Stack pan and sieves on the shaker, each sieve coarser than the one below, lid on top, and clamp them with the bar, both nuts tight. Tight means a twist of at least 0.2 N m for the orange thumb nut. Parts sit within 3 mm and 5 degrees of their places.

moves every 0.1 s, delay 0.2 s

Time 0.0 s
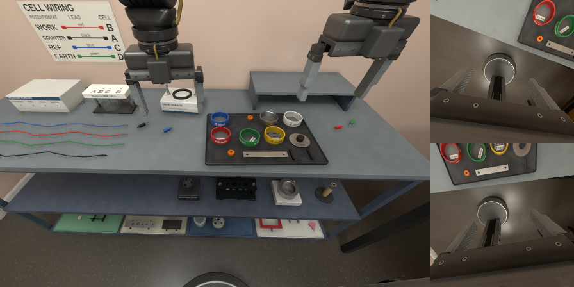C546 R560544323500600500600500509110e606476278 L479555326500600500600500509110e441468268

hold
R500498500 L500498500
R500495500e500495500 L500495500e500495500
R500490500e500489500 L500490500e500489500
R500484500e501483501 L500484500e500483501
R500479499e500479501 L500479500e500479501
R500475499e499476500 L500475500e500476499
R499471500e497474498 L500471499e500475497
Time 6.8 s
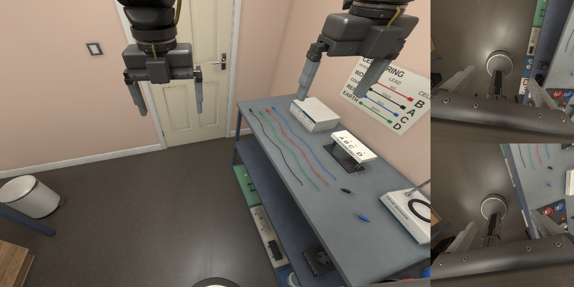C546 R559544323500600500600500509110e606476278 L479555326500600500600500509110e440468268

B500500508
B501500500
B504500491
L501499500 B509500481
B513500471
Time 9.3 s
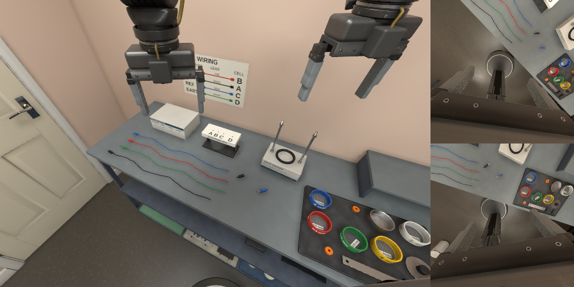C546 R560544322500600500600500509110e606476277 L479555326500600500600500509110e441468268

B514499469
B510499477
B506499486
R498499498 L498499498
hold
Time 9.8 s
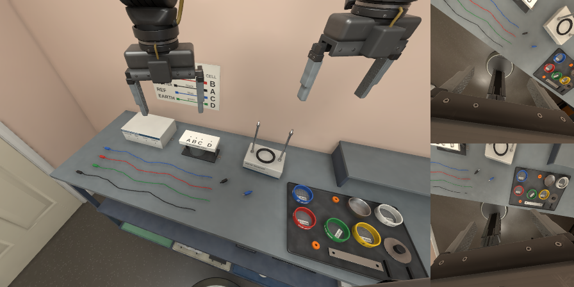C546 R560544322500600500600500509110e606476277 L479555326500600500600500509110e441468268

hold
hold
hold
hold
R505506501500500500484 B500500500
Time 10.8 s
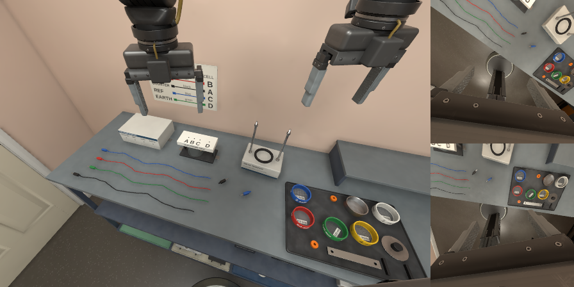C546 R563549323500600500600500509094e610479279 L479555326500600500600500509110e441468268

R543558501500499500500e538536505
R543559500e537539504
R542557500500498500500e534540502
R542557500e532541500
R542557501e530542499
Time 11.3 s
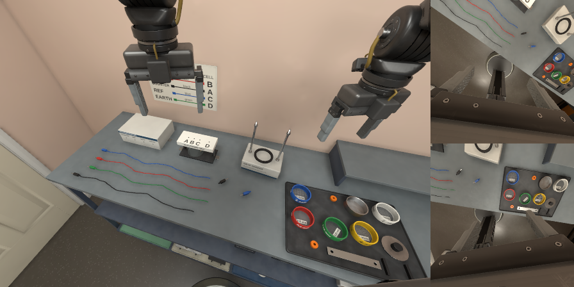C546 R582575323500600500599500510094e628495282 L479555326500600500600500509110e440468268

R543558501501499500500
R543559502e529551495
R544559502500499499500e526552494
R543559501500499499500e523552492
R543558501e520551489
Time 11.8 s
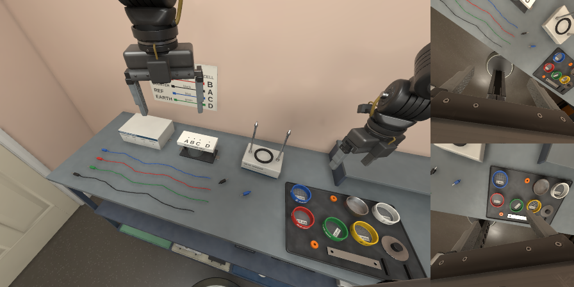C546 R603604324499600500599501513094e644517281 L479555326500600500600500509110e441468268

R543558502501499500500e518549486
R543558502e513546488
R544558502501499500500e509540490
R544558502501499499500e506536493
R543558502e503532497 Le500502499
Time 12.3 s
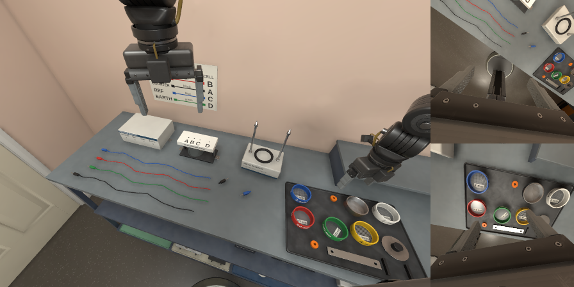C546 R622630324499600499599501514094e653542276 L479555326500600500600500509110e441467268

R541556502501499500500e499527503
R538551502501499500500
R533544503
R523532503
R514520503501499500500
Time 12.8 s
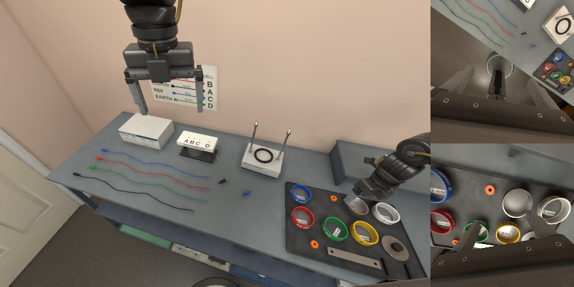C546 R645662324500600499599501516094e653556276 L479555326500600500600500509110e440468268

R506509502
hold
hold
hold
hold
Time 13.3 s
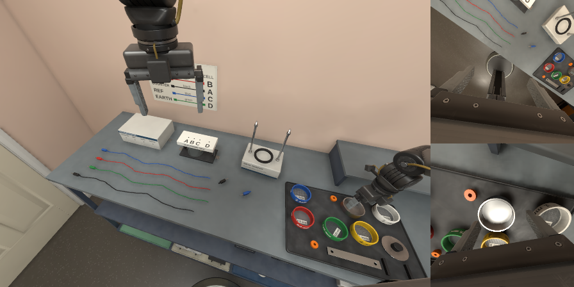C546 R653671325500600499599500517094e652561279 L479555326500600500600500509110e440468268

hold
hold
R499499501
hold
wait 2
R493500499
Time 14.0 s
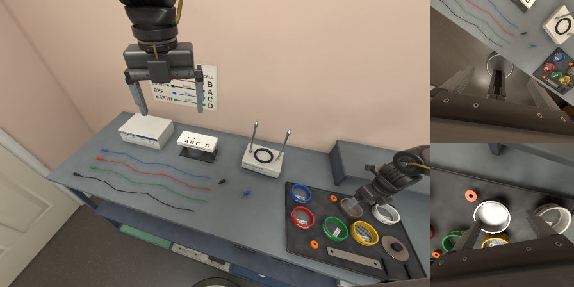C546 R652671325500600500599500517094e652560279 L479555326500600500600500509110e441468268

R486502498
R484509497
R486517497
R492520498
R497518499
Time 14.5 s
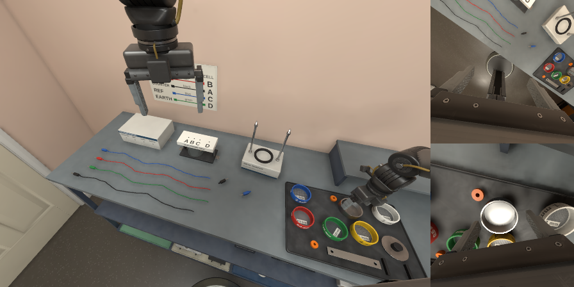C546 R648673324500600500599500517094e652561279 L479555326500600500600500509110e441468268

R500511500
R500505500
hold
R500499499500500500479
R500499499
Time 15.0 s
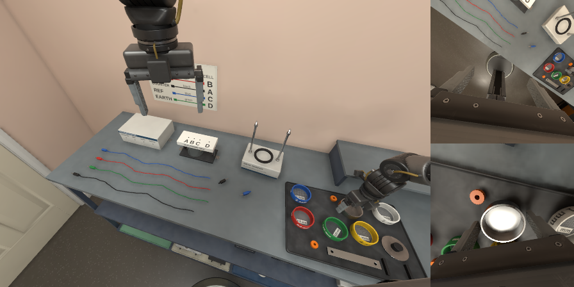C546 R646680324500600500599500517094e650565282 L479555326500600500600500509110e440468268

hold
hold
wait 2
R500499500
R500494500
R499487500
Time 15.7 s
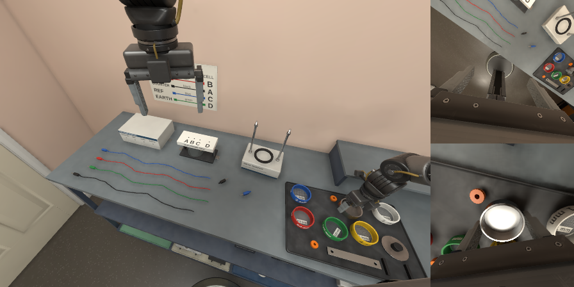C546 R646679324500600500599500517081e650565282 L479555326500600500600500509110e441468268

R494477502500499500500
R487469505500497500500e504484495
R473471510500494500500e499485505
R460478515500492500500
R451484518500490499500
